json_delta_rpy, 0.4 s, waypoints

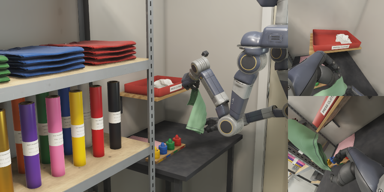R 392 -7 892, -1 99 -11, 100 1 0, 40, tips 15 19 124, 23 74 125, 6 75 126, -10 40 66, -22 39 59. L 441 44 1117, 0 -71 -71, -100 0 0, 0, tips 18 -37 124, 24 -45 124, 5 -44 124, -10 -43 56, -22 -42 51. Base. Camera -461 1659 1490, 59 -77 -22, -80 -61 -2

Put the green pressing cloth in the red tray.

{"right": {"position": {"x": 13.7, "y": 41.7, "z": -3.3}, "thumb": {"thumb_x": 0.1, "thumb_y": -0.3, "thumb_z": 0.0}, "index": {"index_x": 0.0, "index_y": -0.5, "index_z": 0.0}, "middle": {"middle_x": 0.0, "middle_y": 0.2, "middle_z": 0.1}, "ring": {"ring_x": 0.0, "ring_y": 0.0, "ring_z": 0.1}, "little": {"little_x": 0.2, "little_y": 0.0, "little_z": 0.1}}, "left": {"position": {"x": -0.1, "y": 0.0, "z": 0.1}, "thumb": {"thumb_x": -0.9, "thumb_y": -18.6, "thumb_z": -7.7}, "index": {"index_x": -3.6, "index_y": 8.2, "index_z": -3.9}, "middle": {"middle_x": -0.1, "middle_y": 7.8, "middle_z": -4.3}, "ring": {"ring_x": -0.1, "ring_y": 0.2, "ring_z": 0.0}, "little": {"little_x": 0.6, "little_y": 0.7, "little_z": 0.4}}}
